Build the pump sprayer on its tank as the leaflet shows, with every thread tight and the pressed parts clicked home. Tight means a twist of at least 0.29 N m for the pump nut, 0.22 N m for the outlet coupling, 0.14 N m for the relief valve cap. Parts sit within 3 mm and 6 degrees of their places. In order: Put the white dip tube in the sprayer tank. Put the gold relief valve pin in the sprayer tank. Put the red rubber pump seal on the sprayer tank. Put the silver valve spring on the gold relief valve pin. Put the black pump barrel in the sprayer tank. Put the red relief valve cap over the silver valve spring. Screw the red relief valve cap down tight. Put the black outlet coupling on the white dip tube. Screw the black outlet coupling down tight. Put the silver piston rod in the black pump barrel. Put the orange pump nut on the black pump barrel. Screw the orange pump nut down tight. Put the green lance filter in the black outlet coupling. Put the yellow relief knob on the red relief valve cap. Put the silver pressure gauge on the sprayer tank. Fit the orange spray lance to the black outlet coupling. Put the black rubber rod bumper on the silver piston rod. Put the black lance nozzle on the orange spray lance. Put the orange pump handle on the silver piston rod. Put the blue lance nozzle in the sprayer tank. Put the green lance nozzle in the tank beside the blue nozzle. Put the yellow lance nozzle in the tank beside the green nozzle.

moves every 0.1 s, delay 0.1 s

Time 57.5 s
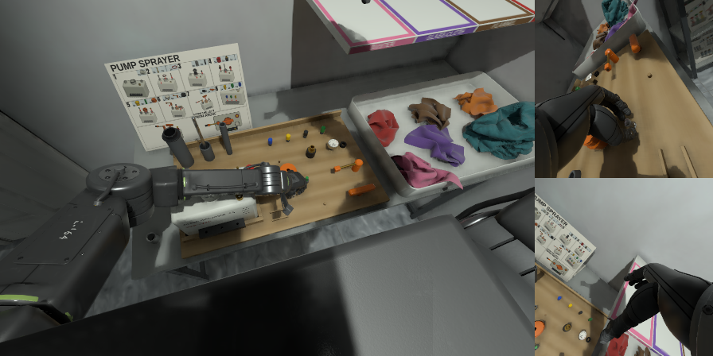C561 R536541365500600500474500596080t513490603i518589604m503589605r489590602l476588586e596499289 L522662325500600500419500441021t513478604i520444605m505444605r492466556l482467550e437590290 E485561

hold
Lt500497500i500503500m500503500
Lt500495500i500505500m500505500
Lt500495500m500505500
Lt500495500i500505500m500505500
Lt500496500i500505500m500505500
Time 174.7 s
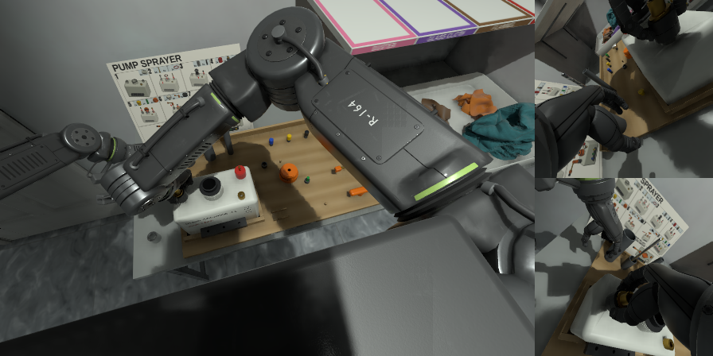C561 R446625308500599488500512599026t514519605i521558605m505558605r491535547l482534543e510546318 L421640333500600500410500457049t512492604i520431605m505430605r492466555l482467550e383566259 E485561

R502499500t500522493m500491497r500501499l500501500
Rt500513497i499494499m500495499r500501500
Rt500501500i500499500m500499500r500499500l500499500
Rt500499500i500501500m500501500r500499500l500499500
Rt500499500i500502500m500502500
Rt500499500i500503500m500503500
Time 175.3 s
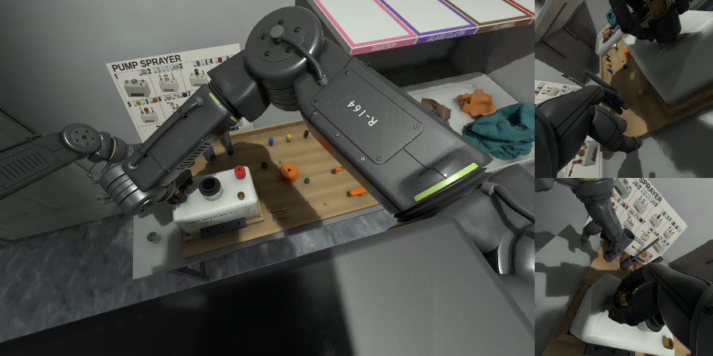C561 R446625308500599488500512599030t515516605i521559605m505559605r491535547l482534543e509546318 L421640333500600500410500457049t512492604i520431605m505430605r492466555l482467550e383566259 E485561

Rt499499500i500503500m500503500
Rt499493499i500508500m500508500r500500503l501499502
Rt498493499i499507500l501499503
Rt499495500m500506500r500499506l501499505
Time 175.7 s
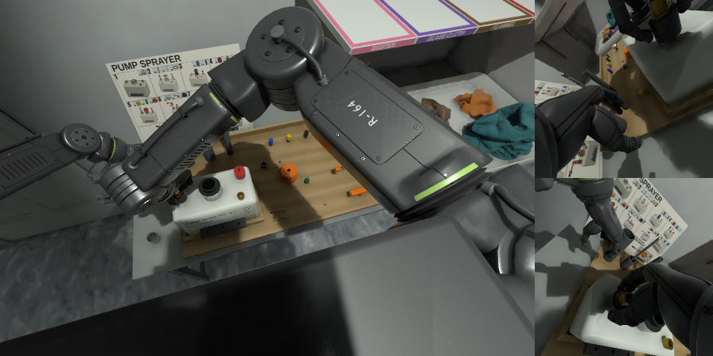C561 R446625308500599488499512599039t514512604i521564605m505565605r492534549l482534544e509546318 L421640333500600500410500457049t512492604i520431605m505430605r492466555l482467550e383566259 E485561

Rt499499500
Ri500501500r500500504l500500503
Rr500500502
R501500499500494500500r500500502l500500502
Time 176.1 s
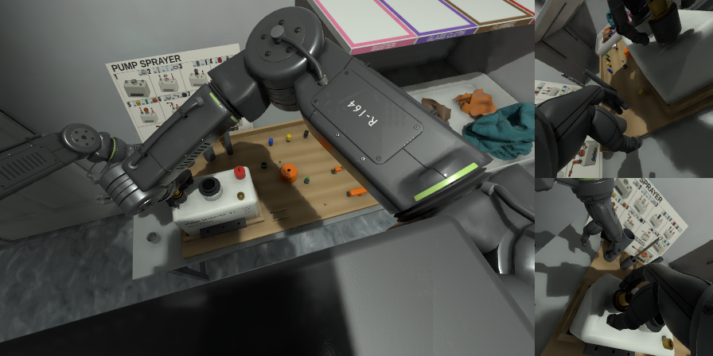C561 R446625308500599488499512599046t513510604i520568605m505569605r492534554l482533549e509546318 L421640333500600500410500457049t512492604i520431605m505430605r492466555l482467550e383566259 E485561

R501499499500482500500e512507508
R501499498501467500500e525518515 Le501504500
R501498498502451501500e540532521
R501498499502440502500e545526521
